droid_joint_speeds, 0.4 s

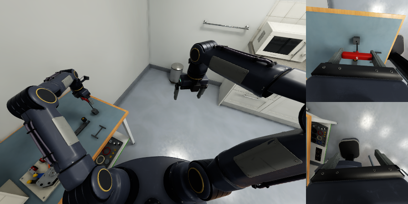R joints -3 7 13 97 -21 83 20, 394 -206 370, 0 0 -100, 0 -100 0, 110. L joints 22 49 3 55 -23 71 -44, 584 434 167, -1 0 -100, -51 -86 0, 83. Torso joints 586. Base. Camera 49 -5 774, 62 -5 -78, -8 -100 0

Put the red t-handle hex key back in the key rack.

[0.00, 0.00, 0.00, 0.00, 0.00, 0.00, 0.00, 0.00, 0.01, 0.05, -0.01, 0.00, -0.01, -0.05, 0.01, 0.33, 0.000, 0.000, 0.000, 0.000]
